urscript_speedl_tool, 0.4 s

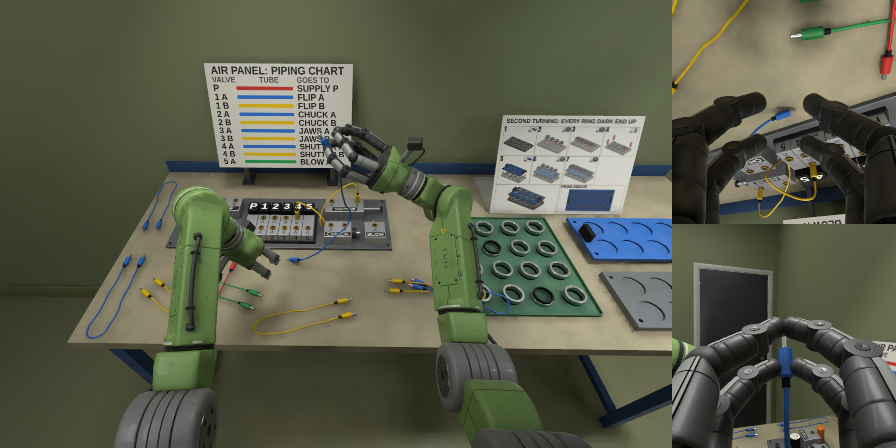R 0 331 536, -88 -42 24, 28 -4 96, 0, tips 19 -6 146, 18 6 146, -18 12 147, -18 -10 147. L -176 607 464, 18 93 31, -86 0 50, 26, tips 18 21 147, 18 -21 147, -18 -21 147, -18 21 147. Base. Head 0 46. Camera 739, 0 72 70, 100 0 0

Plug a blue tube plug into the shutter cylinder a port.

speedl(in_tool([0.072, 0.004, 0.025, -0.01, 0.61, -0.05]), a=5) # right
rq_move(255) # right
set_thumb([0.000, 0.000, 0.000]) # right
set_index([0.000, 0.000, 0.000]) # right
set_middle([0.000, 0.000, 0.000]) # right
set_ring([0.000, 0.000, 0.000]) # right
speedl(in_tool([-0.034, -0.028, 0.053, 0.04, -0.02, 0.13]), a=5) # left
rq_move(202) # left
set_thumb([0.000, 0.000, 0.000]) # left
set_index([0.000, 0.000, 0.000]) # left
set_middle([0.000, 0.000, 0.000]) # left
set_ring([0.000, 0.000, 0.000]) # left
set_base([0.000, 0.000, 0.000])
set_head([0.00, 0.00])
